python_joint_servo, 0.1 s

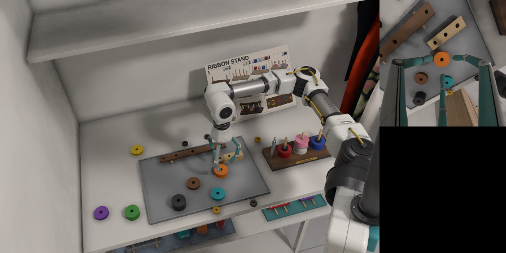R joints 98 59 -85 106 -89 95 71, 503 -239 81, 0 0 -100, -91 41 0, 62, tips 0 -38 200, 32 19 200, -32 19 199. Torso joints 253. Base. Camera 167 563 1133, 36 -62 -70, -89 -45 -7
arm.servo_j([1.706, 1.032, -1.492, 1.845, -1.546, 1.656, 1.240])
arm.gripper.move(0.062)
arm.move_thumb(0.000, -0.038, 0.200)
arm.move_index(0.032, 0.019, 0.200)
arm.move_middle(-0.032, 0.019, 0.199)
torso.move(0.253)
base.move(0.000, 0.000, 0.000)

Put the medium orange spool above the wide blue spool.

arm.servo_j([1.671, 1.022, -1.504, 1.841, -1.576, 1.617, 1.224])
arm.gripper.move(0.076)
arm.move_thumb(0.000, -0.044, 0.200)
arm.move_index(0.038, 0.022, 0.200)
arm.move_middle(-0.039, 0.022, 0.199)
